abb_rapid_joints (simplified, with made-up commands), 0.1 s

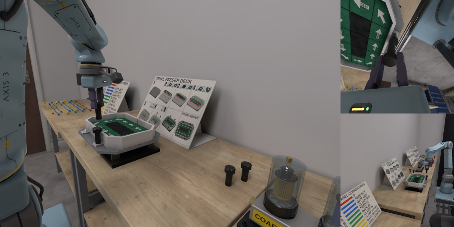R joints -104 -17 -53 118 -40 88 -98, 299 171 199, -1 -1 -100, -79 -62 1, 26. Torso joints 381. Base. Camera 124 -380 315, 64 73 -26, 75 -66 2
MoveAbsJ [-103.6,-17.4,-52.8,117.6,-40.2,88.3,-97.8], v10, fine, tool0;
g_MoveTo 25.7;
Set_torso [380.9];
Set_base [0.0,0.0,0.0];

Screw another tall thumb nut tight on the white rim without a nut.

MoveAbsJ [-113.8,-10.7,-61.5,113.1,-34.8,86.2,-116.4], v500, fine, tool0;
g_MoveTo 0.0;
